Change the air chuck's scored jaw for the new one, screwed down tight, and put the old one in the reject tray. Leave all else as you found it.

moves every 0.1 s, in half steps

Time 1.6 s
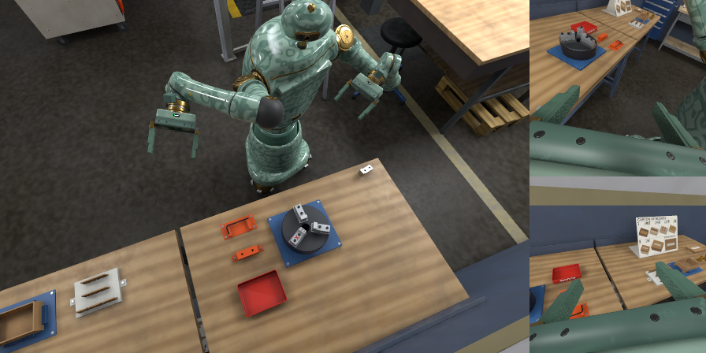C563 R431667346494529404404471498110e502651373 L578702418433546442433497574110e643733485

R499500502
R499496502 L499496502
R499488502e505474517 L497488503e507478511
R497476503498500499500e507452529 L497476503e509460520
R498466506e505444532 L499466504498500499500e507450523
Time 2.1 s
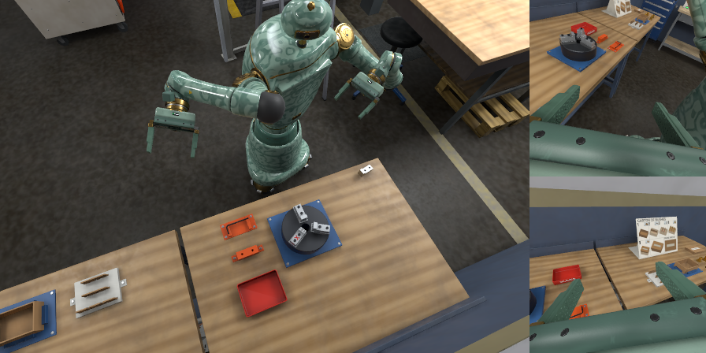C563 R431666345494529404404471498110e502646376 L578700418433546442433497574110e645728487

R498460506e506442533 L497460503e502446522
R499454502e508440535 L499452502e502438520
R499446502e508438538 L499444502e503432515
R499450502e506444531 L500450503e500440516
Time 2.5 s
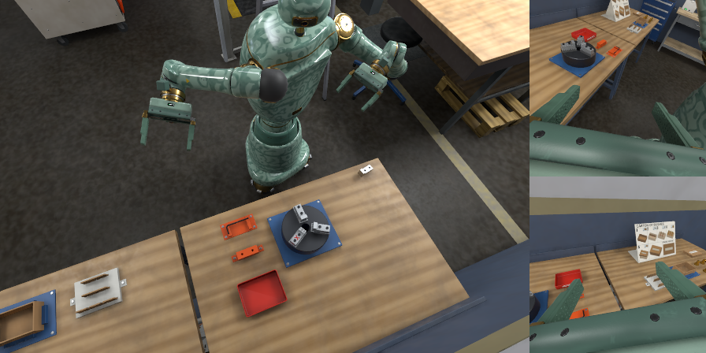C563 R431655346494528404404472498110e504632384 L578689418433546442433498575110e645715491

R499454502e504448527 L502454501e497446516
R500456500e504450524 L500456500e496448515
R499456502e504452524 L497456500e496448515
R499458502e502452522 L499460502e495450516
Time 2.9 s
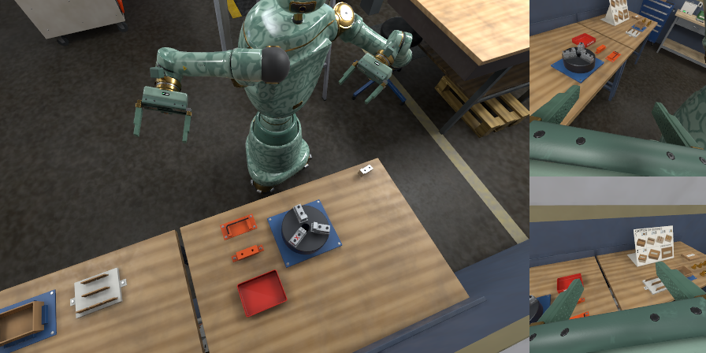C563 R431646346494528404404472498110e505621390 L578680418433546442433497575110e644703494

R500460500e501454521 L499460502e496452515
R502460501e502456520 L500460500e496452512
R502458501e502454520 L500458500e496450512
R499456502e501452521 L500456500e496448512
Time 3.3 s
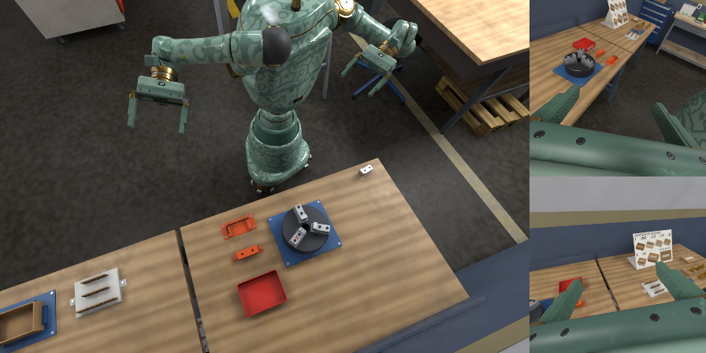C563 R431636346494528404404472498110e505611394 L578671418433546442433497575110e643693497

R499458502e499452520 L500456500e496450512
R500458500e499452520 L500458500e496452512
R500458500e499452520 L500458500e496452512
R500458500e501452518 L502458501e497450510
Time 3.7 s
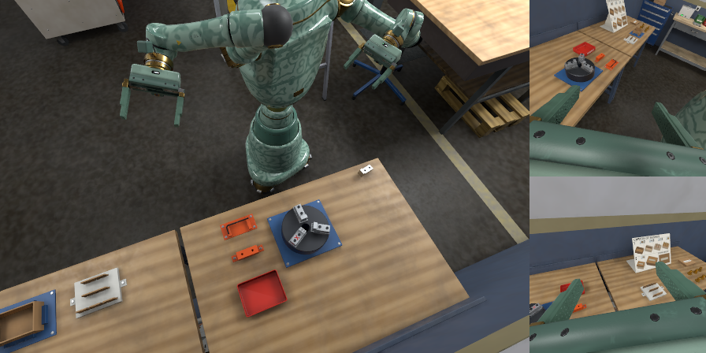C563 R431627346494528404404471498110e505601399 L578661418433546442433498574110e642682499

R500456500e499452520 L499456502e497450510
R500454500e499452520 L500456500e498450509
R500460500e499454517 L500460500e497454510
R500462500e499452517 L500462500e497454510
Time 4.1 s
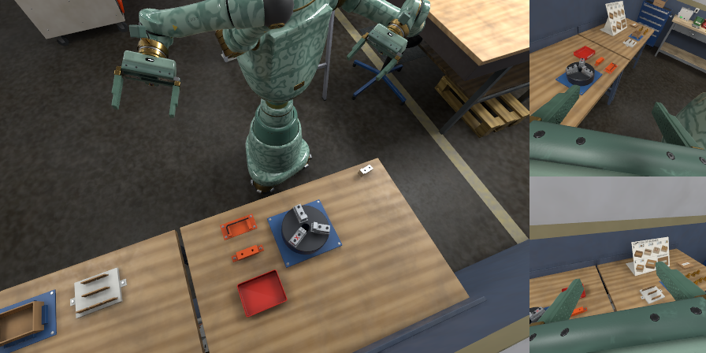C563 R431618346494528404404471498110e505591403 L578652418433546441433498574110e642671501

R500460500e498450519 L500460500e497452510
R502460501e498450519 L500460500e497450510
R500466500e496450517 L500466500502500501500e497454513
R500476500e496456515 L500476500e498462512
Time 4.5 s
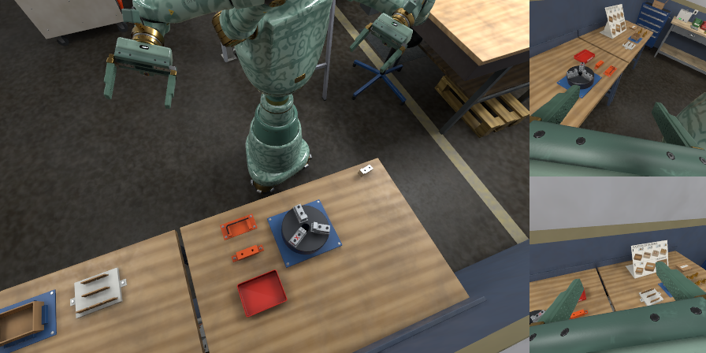C563 R431610346493528404404471498110e504580406 L578645418433546442433497574110e641661503

R501486498e496470515 L500486500e501476508
Re498486512
hold
hold
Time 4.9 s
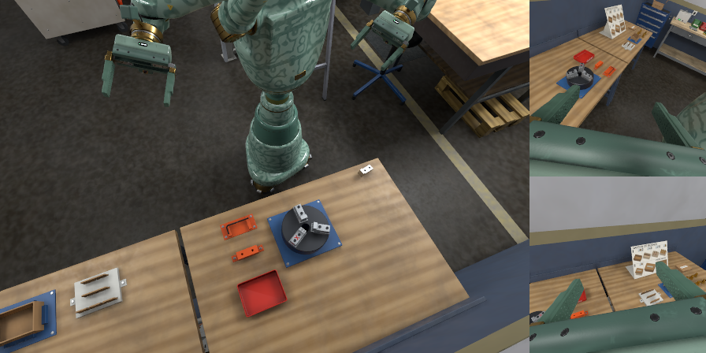C563 R431609346493529404404471498110e504576408 L578643418433546442433497574110e641658504

L500496500
hold
hold
B502500498
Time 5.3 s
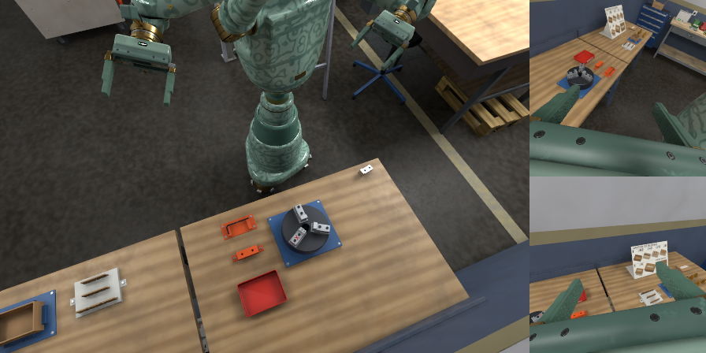C563 R431608346493529404404471498110e504576409 L578643418433546442433497574110e641657504

B504499495
B506498493
B509497490
B511497487
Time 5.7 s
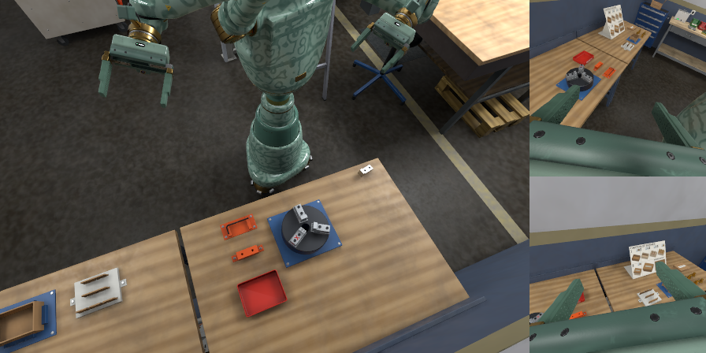C563 R429608345491528405404471500110e503576406 L578643414432546443435497576110e642657499

B513496484
B516496482
B518495479
B520494477
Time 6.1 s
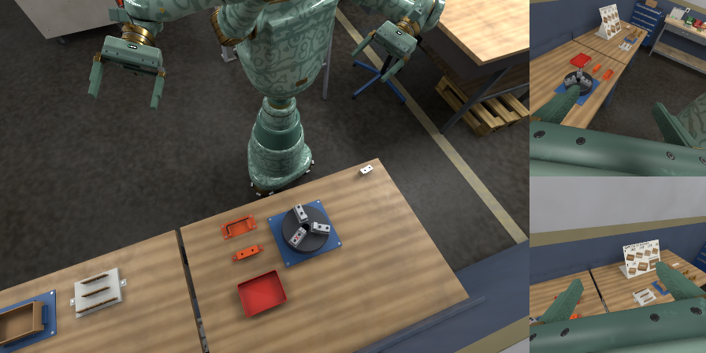C563 R424608344486528405404471505110e501576401 L576643405429546447439497579110e645657486

B522493475
B524493473
B525493471
B526492469
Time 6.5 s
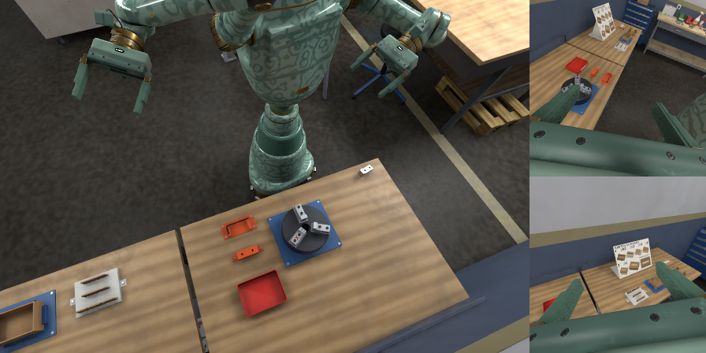C563 R415608341479529407405471513110e496576392 L572643390425546453446497584110e647657465

B528492468
B529492467
B530491466
B531490464
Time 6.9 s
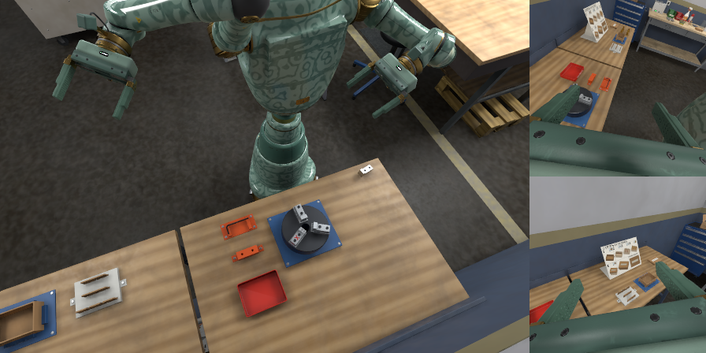C563 R405608340470528409407471522110e490576382 L565643372420546461454497589110e648657440

B531490463
B531491464
B532491464
B532491463
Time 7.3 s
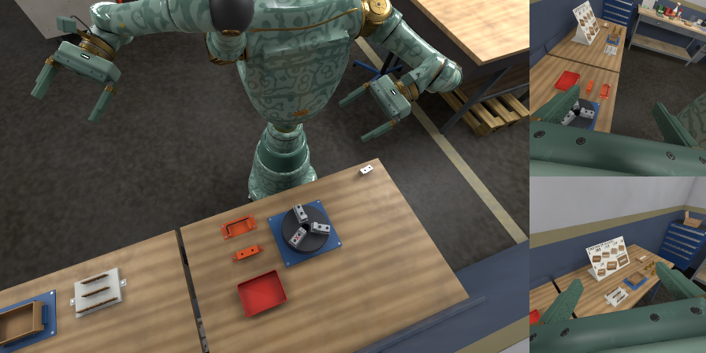C563 R393608339460528413410471532110e483576372 L556643354416546470464497593110e645657412

B531490463
B530490465
B531491465
B530492466
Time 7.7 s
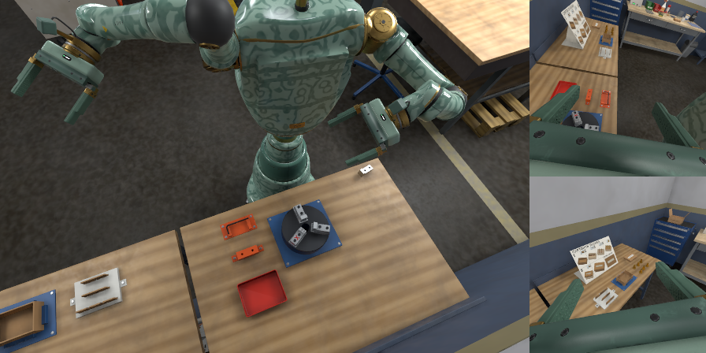C563 R380608340451529418414471542110e474576363 L544643337414546479475497597110e640657385

B529492467
B527492469
B526492470
B524492471
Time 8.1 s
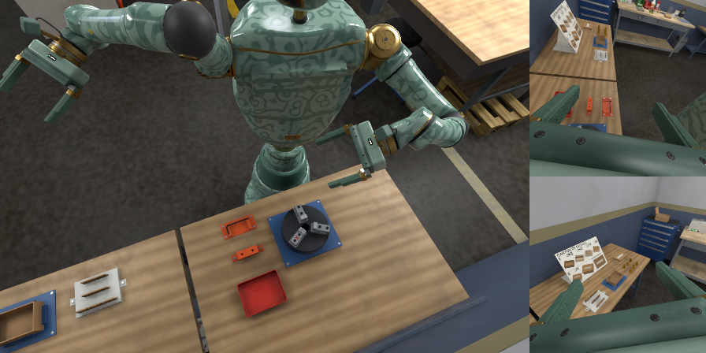C563 R371608342443529423418471550110e465576355 L533643323412546487484497599110e633657362

B522493474
B521494476
B519495478
B517495480
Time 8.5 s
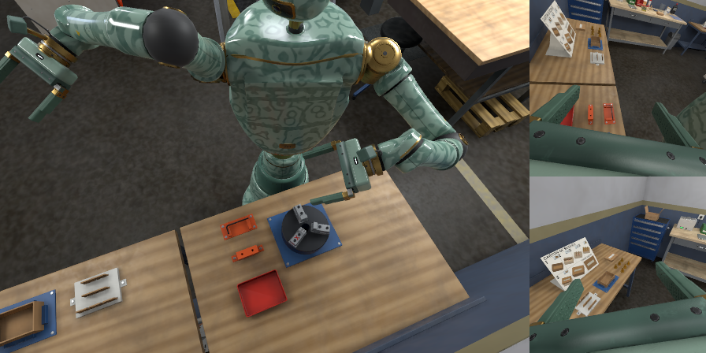C563 R363608344437529427422471556110e458576351 L524643313411546494491497600110e626657345

B515496483
B513497486
B510497488
B508497491
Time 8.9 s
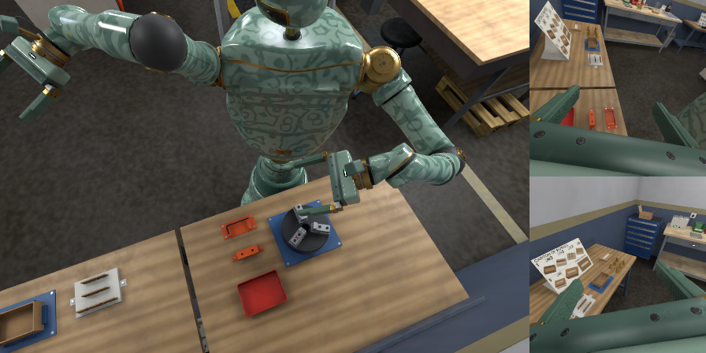C563 R358608345434529430425471559110e454576348 L518643307411546498496497600110e621657334

B506498494
hold
hold
hold
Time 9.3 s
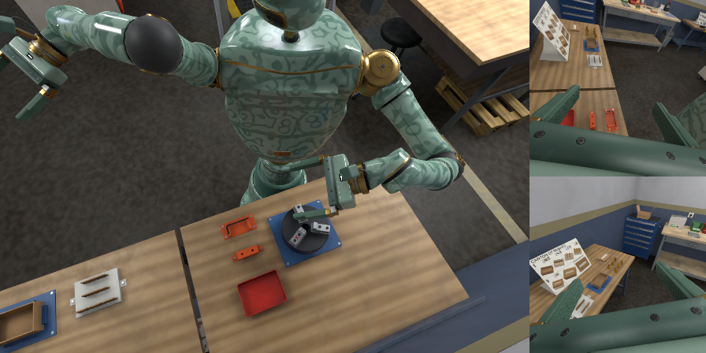C563 R357608345433529431425471560110e453576347 L516643306411546499497497600110e620657332

hold
hold
hold
hold
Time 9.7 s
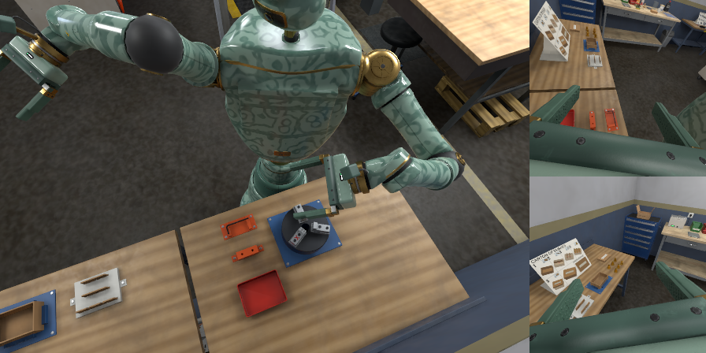C563 R357608346433529431425471560110e453576347 L516643306411546499497497600110e620657332

hold
Re494514485
Re484540462
Re475558449
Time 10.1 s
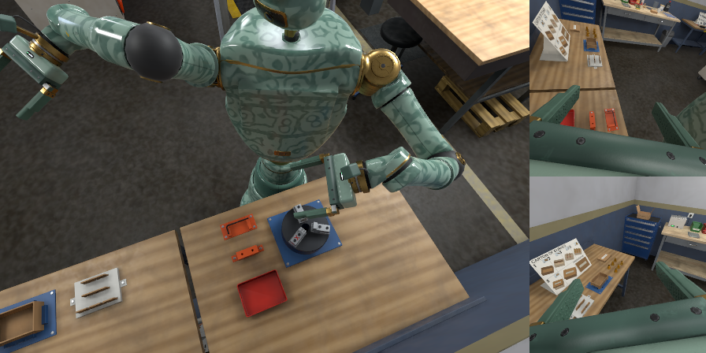C563 R357608346433529431425471560110e451580343 L516643306411546499497497600110e620657332

Re469566449
Re465568454
R500498503e464566461
Re461566469
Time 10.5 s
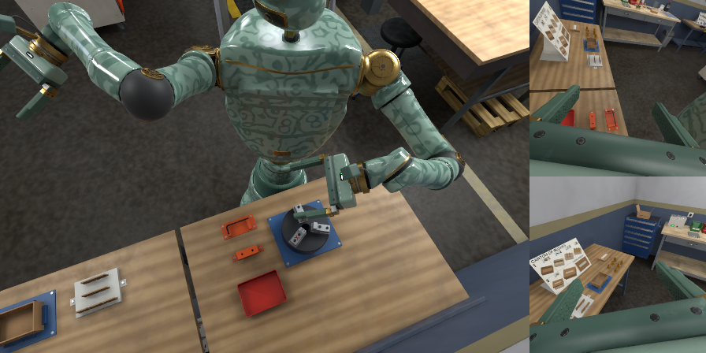C563 R357608346433529431425472560110e444594333 L516643306411546499497497600110e620657332

R500498500503498503460e466560475 L499496502502500504460
R498494493514492511460e476540486 L495476506512498517460
R493496484525486520460 L492452514526496534460
R479512465543474532460 L495418519545496556464
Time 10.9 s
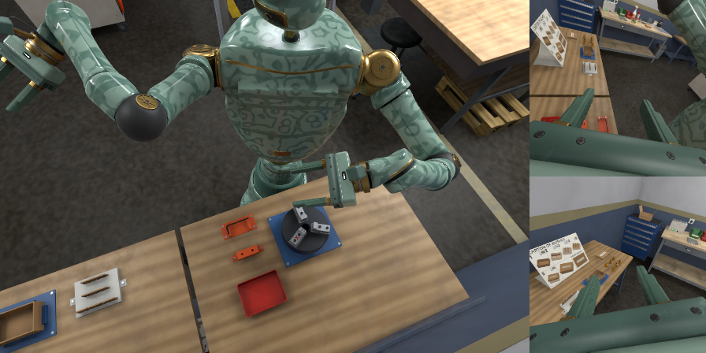C563 R356608344435531431425460553053e439604329 L515638307406534501496487599070e619662333

R470534448556466542460 L505390517559496576500
R473556437562460547500 L525376504568498585500
R485568436561458549500e484594482 L549378490572500586500
R505572440558454549500e495600483 L576388479572506586500e430592539
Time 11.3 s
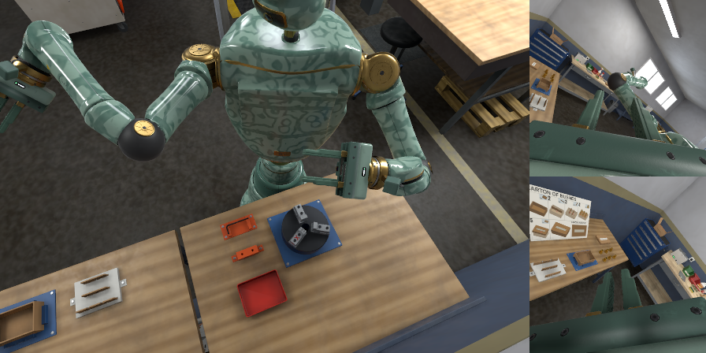C563 R351619331443541429437423506013e434620326 L520613308403476500514445582042e610680339

R522576441557452551500e510600488 L598398471569510586500e423584541
R533578437555450550500e525600492 L617416463569516586500e422572543
R541578433552448550500e530600498 L629436458566522587500e426560541
R548578431551446549500e535604505 L639458455563528587500e431550542
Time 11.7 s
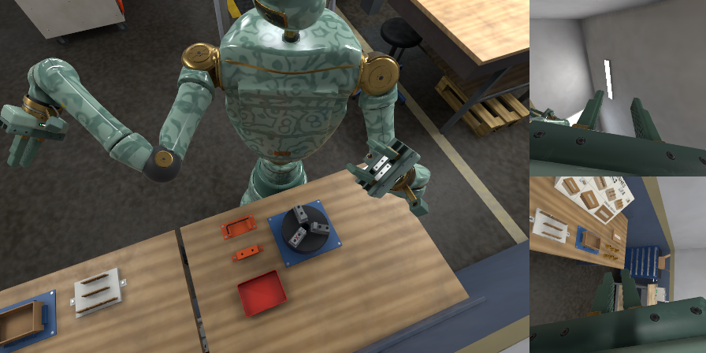C563 R358636317452551429477414454013e438642324 L543595301434427483561435545042e596695347

R556580430549444547500 L644480454561534587500e440540539
R566582430546442548500 L646502453558540588500
R578582429544438548500 L641524452552546588500
R588580429541436548500 L633544450548550587500
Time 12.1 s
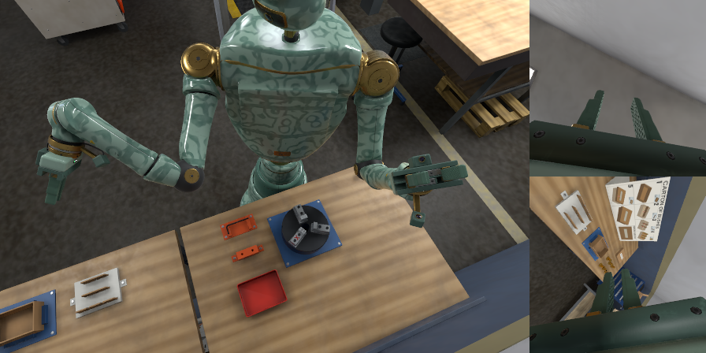C563 R372654302462561430532438429013e447665329 L573595290479411459597477500042e587702356

R594580434539436547500 L622562447545550588500
R603582439538434546500e539594560 L608582446545550588500
R608582446535432546500e528592571 L594600444545550588500
R617586453532430546500e521586579 L579620443548550587500
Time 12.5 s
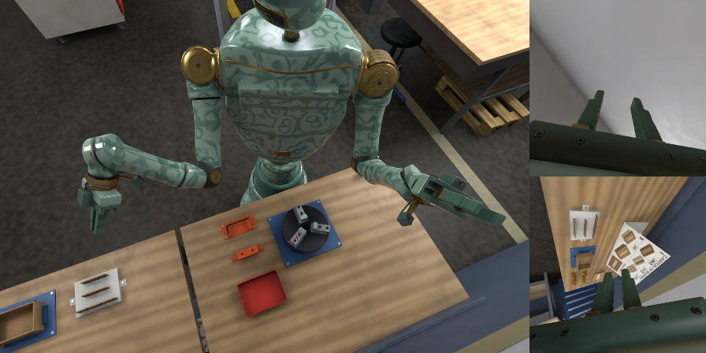C563 R393672289473569433580478444013e455686342 L597612279512427432584544468042e588705364

R623586463529428544500e517574578 L562634442551548587500
R624584474527426543500e511562578 L541650449553544587500
R621584484525426543500 L521660458556542584500e520506542
R617586494523424542500 L500666474559540583500e523506544
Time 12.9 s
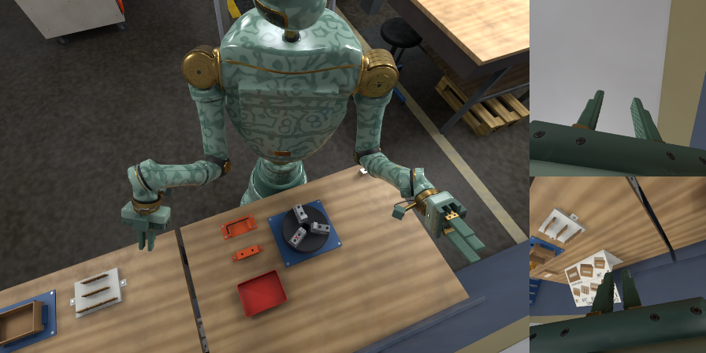C563 R420691283484576437599516494013e458700359 L607644268519471406528593476042e592708373

R616586506520422539500 L481670492561538580500e525504543
R613586516517420539500 L463670511565536578500e525502543
R604584527514420537500 L447662531568536575500e531498541
R596586536512420536500 L434652557570536572500
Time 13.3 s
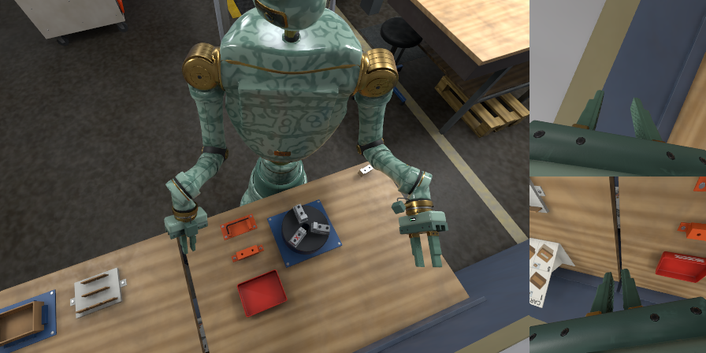C563 R444710287496581441576540551013e452708377 L600680270494523403469592523042e597708383

R587588545510418536500 L425638581574536570500
R579588556506418533500 L420618603577538567500
R569590571505418532500 L419594617575540563500
R554590595503416531500 L424562626568542560500
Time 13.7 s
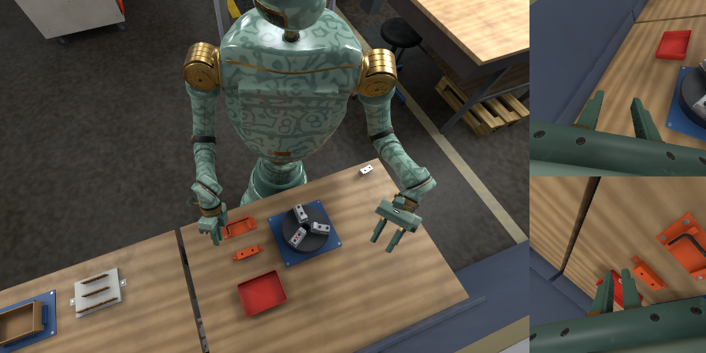C563 R461729299508585448521550584013e439710392 L583706291451556433446542573042e609705394

R542586613500420528500e418478596 L431534624557542554500e568462540
R527566607499438520500e432472584 L449508595537536540500e544472525
R515546584498458512500e447472563 L467496561520528526500e527482511
R503524544498478506500e468482533 L483494527507516513500
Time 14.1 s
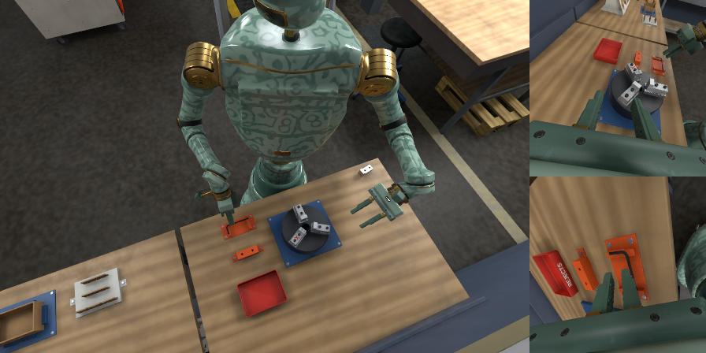C563 R468744321517587453473550582013e424704410 L572710312422551465460501592042e619699401

R498506512
R500498500
L501498498500500500500
hold
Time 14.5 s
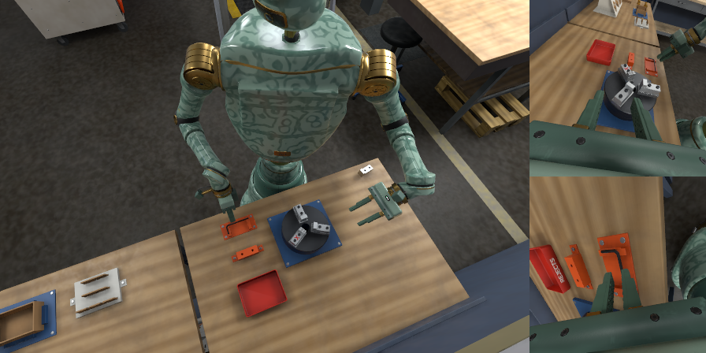C563 R468745322517586453470550581013e423704411 L572710313420550467462500593042e619698401

L500500500
hold
R498498499
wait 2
R500500500
R503504500
R508510499
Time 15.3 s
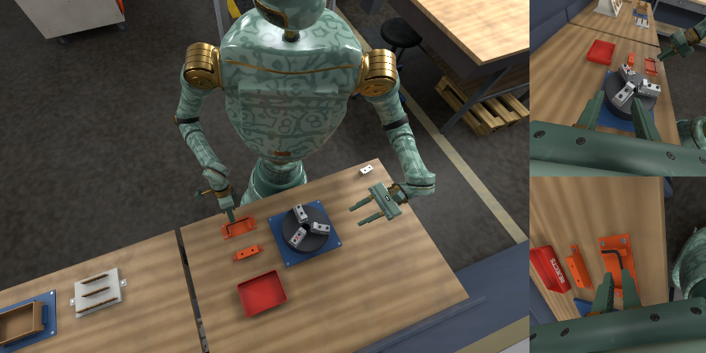C563 R468745322517586453470550581013e423704411 L572710313420550467462500593042e619698401

R513520500
R517526498
R517526498
R514522498
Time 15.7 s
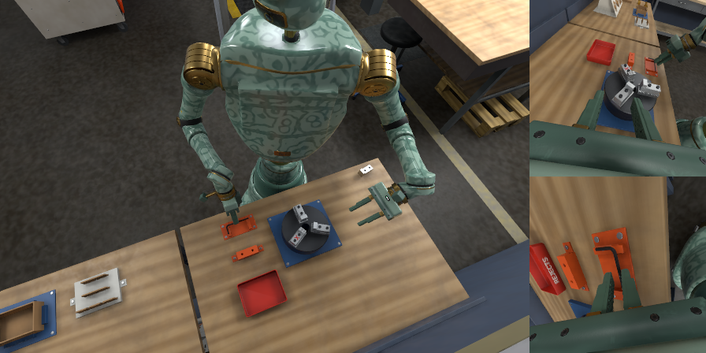C563 R471750322517587453470550581013e426705411 L572710313420550467462500593042e619698401

R510518498
R504514495
R503508497
R501506498
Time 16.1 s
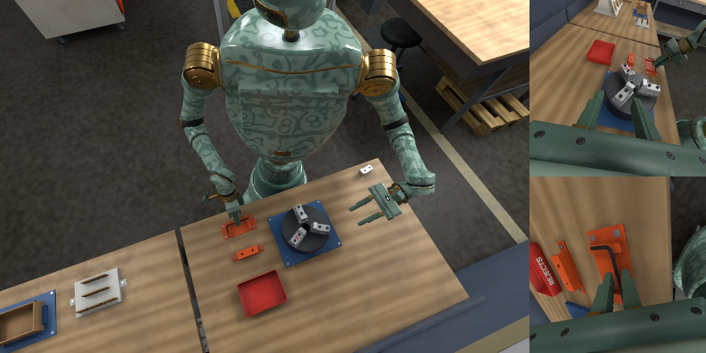C563 R472753321518586453470550581013e427706410 L572710313420550467462500593042e619698401

hold
R501506498500500500487
hold
hold
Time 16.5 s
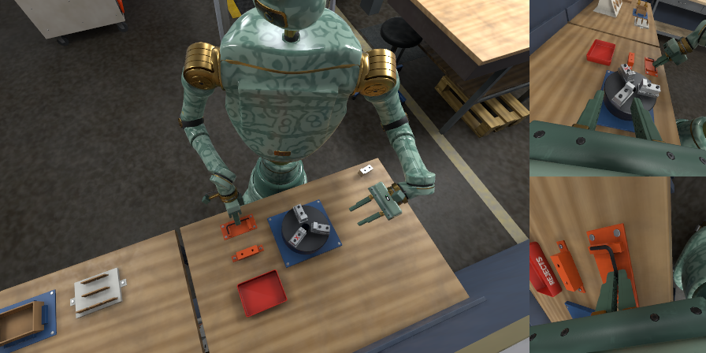C563 R473753321518586453470550581005e427706410 L572710313420550467462500593042e619698401

hold
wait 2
R500494497
R500482490500496503500
R503464471493484512500
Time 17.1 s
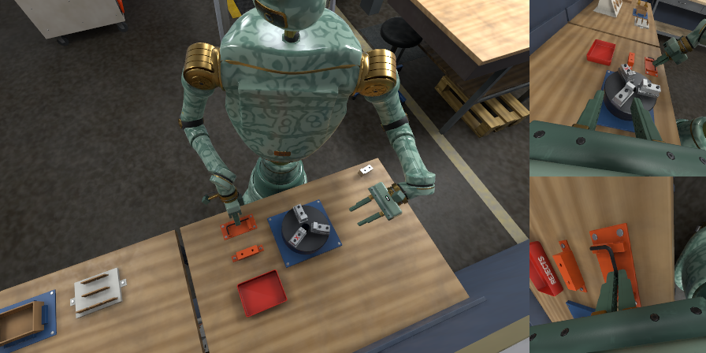C563 R473751320518586453469550581004e427706409 L572710313420550467462500593042e619698401

R505452455487470523500
R512446443481456536500
R522448444476444545500e495496429
R532452451476440550500e499496435
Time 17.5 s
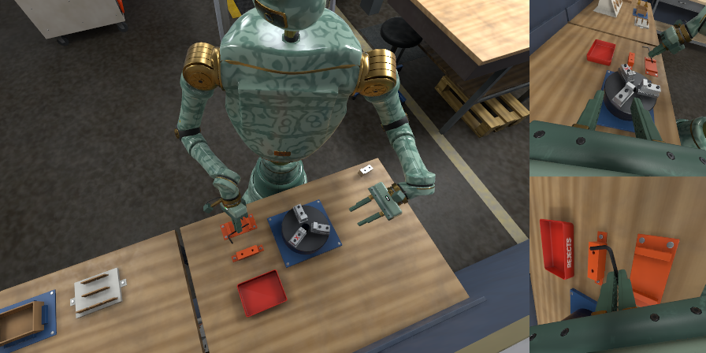C563 R476741309512583446434547559004e425706396 L572710313420550467462500593042e619698401

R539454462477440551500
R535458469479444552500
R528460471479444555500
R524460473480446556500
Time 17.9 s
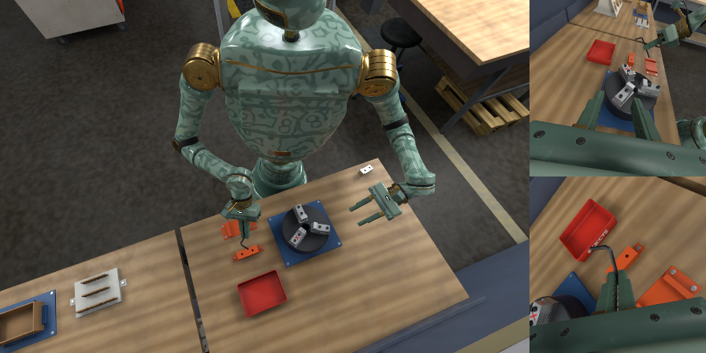C563 R483731302505577436403520516004e425704382 L572710313420550467462500593042e619698401

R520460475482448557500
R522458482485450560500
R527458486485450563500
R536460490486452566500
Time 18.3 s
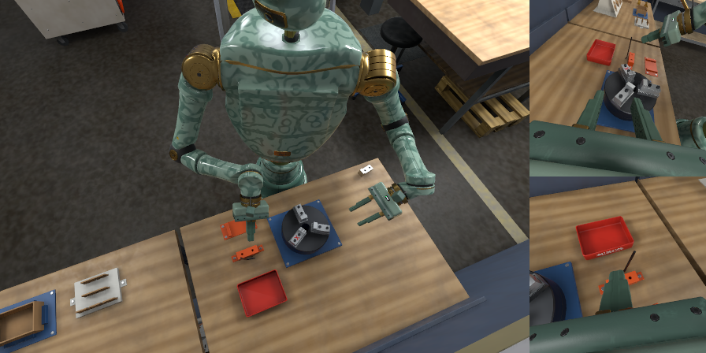C563 R489723298498568427406474478000e426700370 L572710313420550467462500593042e619698401

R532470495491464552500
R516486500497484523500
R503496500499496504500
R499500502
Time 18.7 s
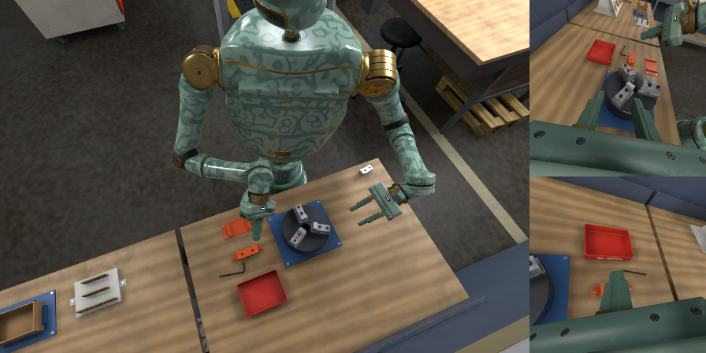C563 R493719297495564424419452465000e429698365 L572710313420550467462500593042e619698401

hold
R500498500500500500514
R498496499502508491500
R497494497502518478500
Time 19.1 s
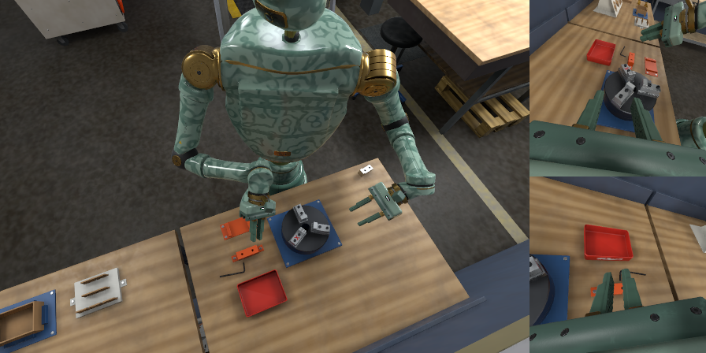C563 R493718297495565424418454467014e430699365 L572710313420550467462500593042e619698401

R493496492504534463500
R488498486507548447500
R487500484508556439500
R485506483508560439500
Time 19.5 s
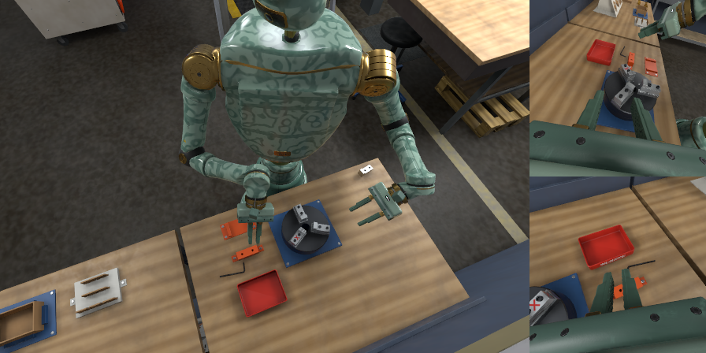C563 R490718294495571429401489495014e435703370 L572710313420550467462500593042e619698401

R484510482509564441500
R485510483508566442500
R486510486508566445500
R484512485508568445500
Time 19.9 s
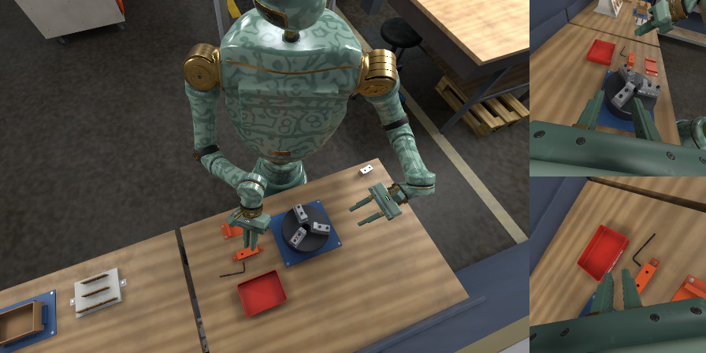C563 R487721290495578437415530543014e447707375 L572710313420550467462500593042e619698401

R484514485509568448500
R485514483509570451500
R485514483510572452500
R486514486509572453500e556494494
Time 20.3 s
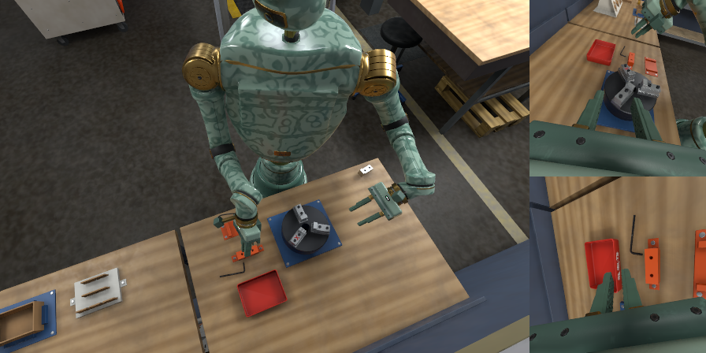C563 R483724286496584446465549580014e461708377 L572710313420550467462500593042e619698401

R484514487509574456500e531492484
R484512485510576459500e519490477
R484514485510578459500e505488471
R486516486510578462500e503488471
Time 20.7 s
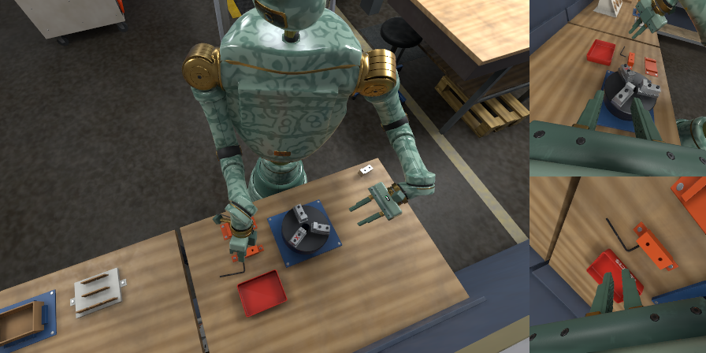C563 R480728283497590456528543586014e466706373 L572710313420550467462500593042e619698401

R484516485510578465500e507488472
R486514486510578465500e508488471
R486514486511580468500e504486473
R486516486511582470500e510484472
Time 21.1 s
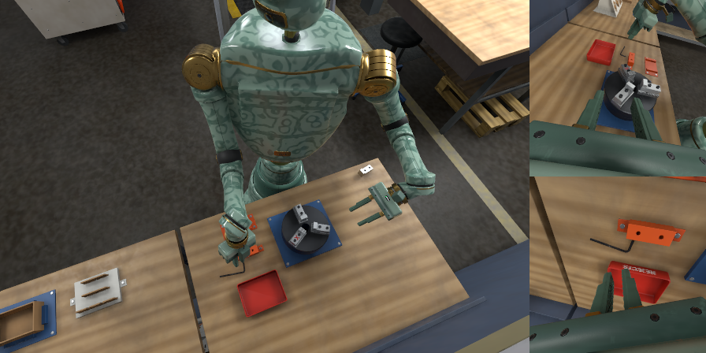C563 R477731280498594466581522555014e467703367 L572710313420550467462500593042e619698401

R486516486511582473500e513484472
R486516489511584473500e507484472
R486516489512584476500e507482472
R487516487512584479500e505480471
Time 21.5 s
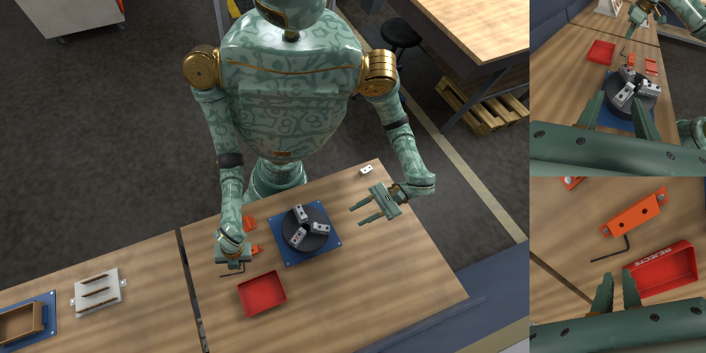C563 R474735277499597476600501498014e470700360 L572710313420550467462500593042e619698401

R487518487512584482500e507480469
R486518489511586483500e501480470
R488518490511586486500e505476471
R488518490512586489500e499476469
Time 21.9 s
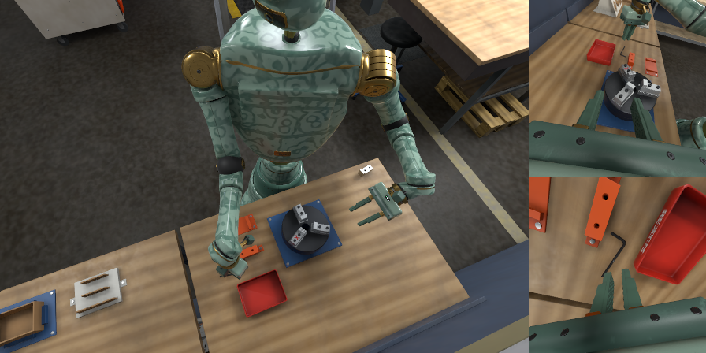C563 R472740275499599487578493438014e470695353 L572710313420550467462500593042e619698401

R491520492512584492500e497476469
R489520494512584494500e499474469
R494516495509568495500
R497512497505548497500
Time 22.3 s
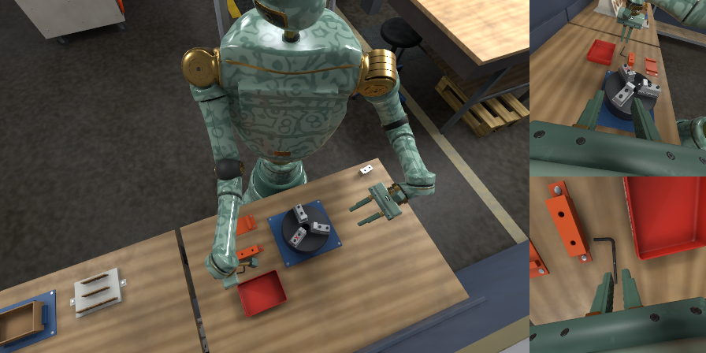C563 R470744273500600497530497405014e470689347 L572710313420550467462500593042e619698401

R497506500503526500500
hold
R500498500500500500500
hold
R502500501
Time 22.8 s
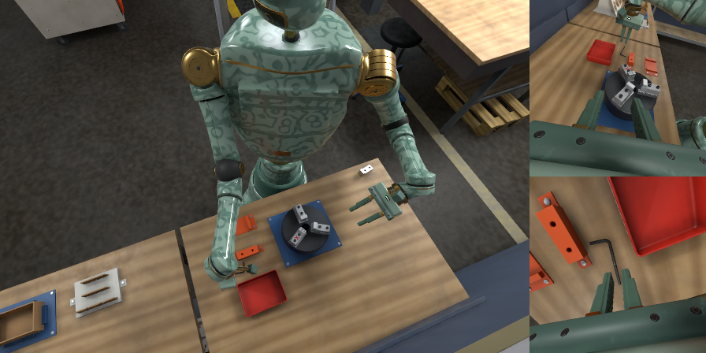C563 R470745273500600499519499402014e471688346 L572710313420550467462500593042e619698401

R500508503
R500518503
R499534504500502500500
R501544506
